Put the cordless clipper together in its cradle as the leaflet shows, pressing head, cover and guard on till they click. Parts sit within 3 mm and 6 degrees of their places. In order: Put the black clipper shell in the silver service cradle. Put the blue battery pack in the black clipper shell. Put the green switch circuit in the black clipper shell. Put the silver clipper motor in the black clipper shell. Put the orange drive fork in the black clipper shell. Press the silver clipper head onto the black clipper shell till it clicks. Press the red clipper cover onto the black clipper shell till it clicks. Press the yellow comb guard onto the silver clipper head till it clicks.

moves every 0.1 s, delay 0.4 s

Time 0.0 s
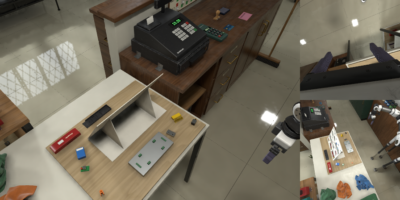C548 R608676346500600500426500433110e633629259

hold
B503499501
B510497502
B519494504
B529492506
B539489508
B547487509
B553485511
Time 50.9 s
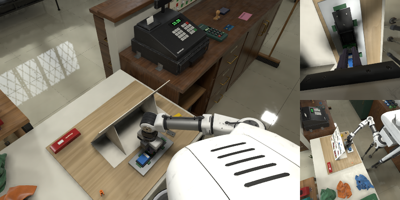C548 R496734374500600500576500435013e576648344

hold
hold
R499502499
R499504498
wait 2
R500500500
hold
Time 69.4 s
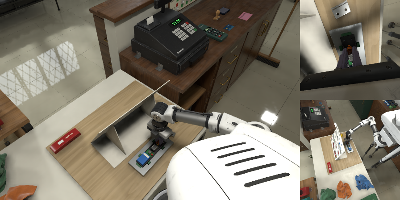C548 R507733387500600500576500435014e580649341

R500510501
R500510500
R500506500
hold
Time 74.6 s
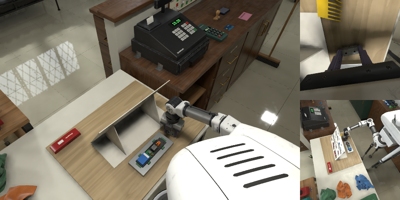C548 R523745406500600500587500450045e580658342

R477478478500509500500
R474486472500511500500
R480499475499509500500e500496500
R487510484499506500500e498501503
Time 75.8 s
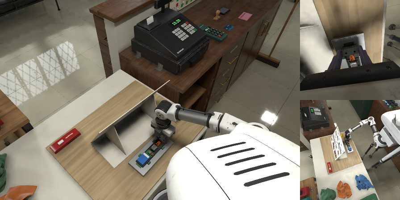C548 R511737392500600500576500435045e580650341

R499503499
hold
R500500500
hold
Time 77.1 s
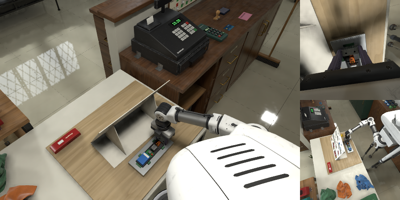C548 R511739392500600500577500436045e580652341

R500499500
R500498500501500499500
hold
hold
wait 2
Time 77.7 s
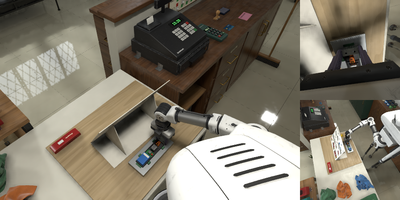C548 R511739392500600500577500436045e580652341

R500500499
R500502499499500501500
R500504499
R500504499
R500505499499500500514
R500504499499500500511
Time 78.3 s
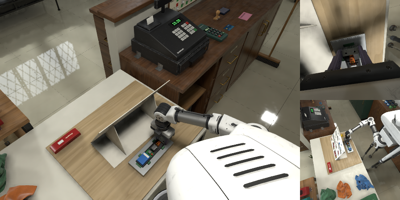C548 R511739392501600501577500436045e580652341

R500502499
hold
hold
hold
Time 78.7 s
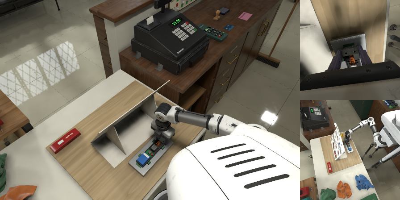C548 R511739392500600500576500436045e580652341

hold
hold
R500489499
R500477499500502500500e502485496
R501468500500512500500e501479495
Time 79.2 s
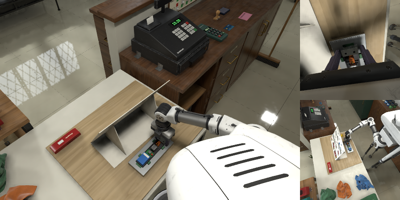C548 R511740392500600500576500436056e580653341

R501463501500524500500e501478494
R500462501500531500500e500478494
R498462501500533500506e499476494
R497462500500534500500e497476495
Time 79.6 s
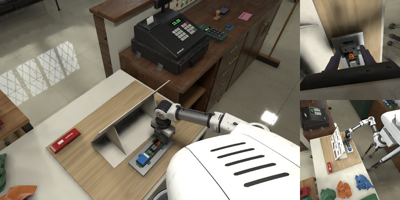C548 R511731391500600500571500430056e580647340

R496462500500534500500e495474495
R494462500500534500500e497485497
R493462500499534500500e498493499
R491462500499533500500e497496502
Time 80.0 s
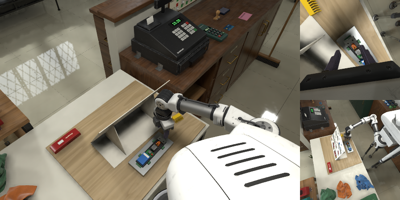C548 R510717392500600500537500407056e580640338

R489461500500533500500e494494504
R487463499500534500500e493495506
R486465499500534500500e491494507
R483468501500534500500e489495510
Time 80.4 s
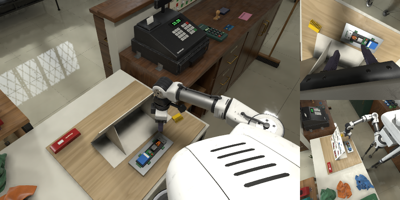C548 R507698392500600500480500402062e579632337

R480470502500534500500e485494513
R474473502500534500500e481489514
R469478500500534500500e478493517
R465484499500534500500e476493517
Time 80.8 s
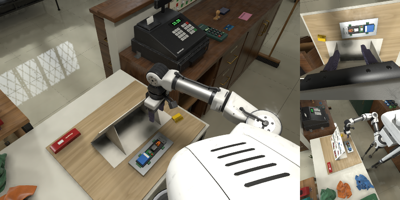C548 R502684391500600500440501420062e576630338

R464490498500534500500e475496518
R462494499500534500500e474499519
R461498500500534501500e472498519
R461500500500534501500e471502519
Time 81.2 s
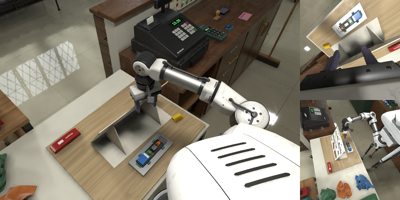C548 R490673391500600500408501460062e568626344

R461501500500534500500e470501517
R461502500500534500500e470498514
R460504500500532500500e468504516
R455507500500526501500e463507517
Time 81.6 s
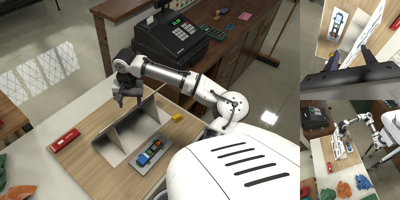C548 R474671391500600500400500510062e556625352

R449509500501518501500
R444513499501509500500
R440517497
R439523496
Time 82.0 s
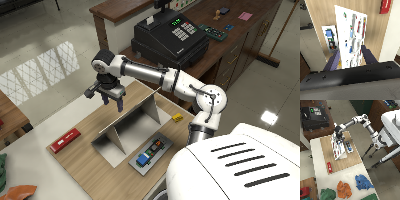C548 R456672390501600499417501555062e542625359

R440527495e446513507
R441528495e446514503
R442527497e445516499
R442529497e444520495
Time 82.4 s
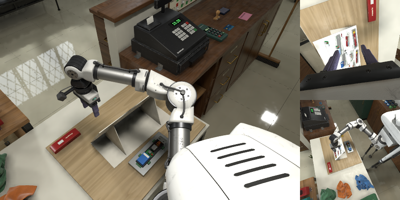C548 R428680388501600499424501565062e515630366

R443530497e443521491
R448531498e448520487
R455531500
R467529501
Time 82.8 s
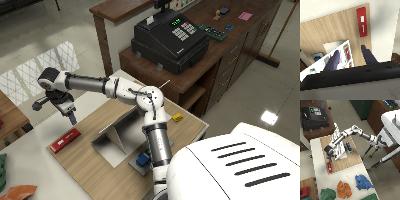C548 R406690386501600499424501565062e497635366

R479524501
R490514501
R497505500
hold
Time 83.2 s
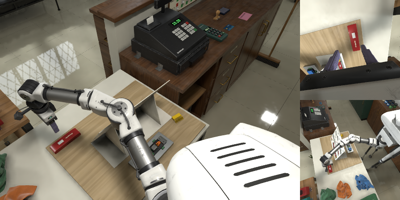C548 R384705385501600499424501565062e470646358

hold
hold
Re500490498
Re497482496
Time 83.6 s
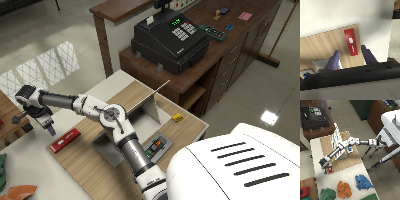C548 R381709385500600500424500565062e467649357

Re496480494
Re495480493
Re495482493
Re494483492
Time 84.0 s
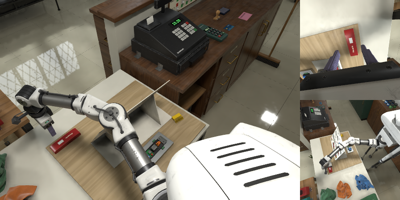C548 R381709385500600500424500565062e467645356

Re493484491
Re493484490
hold
hold
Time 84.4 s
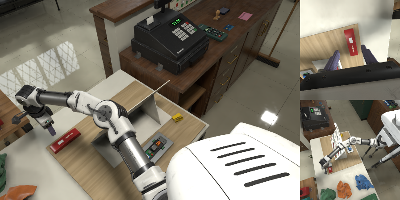C548 R381709385500600500424500565062e465639354

hold
R499509500
R499520499e501515506
R499529500e502524509
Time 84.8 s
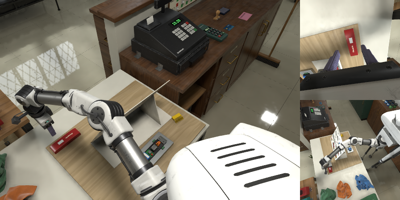C548 R381709385500600500424500565062e463633351

R499535502500501500500e500528508
R499538502e497525504
R499538500e494521501
R499532499
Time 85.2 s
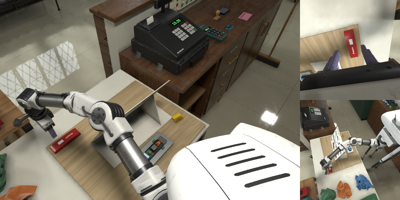C548 R381716385500600500424500565062e463639353

R500524499
R500516500
R500510500
hold
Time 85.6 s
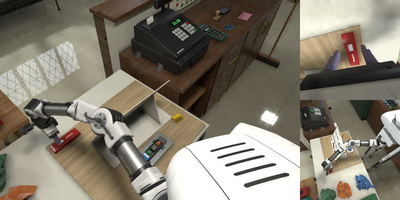C548 R380730385501600500424501565062e462647354

hold
hold
R500504499
R499509499
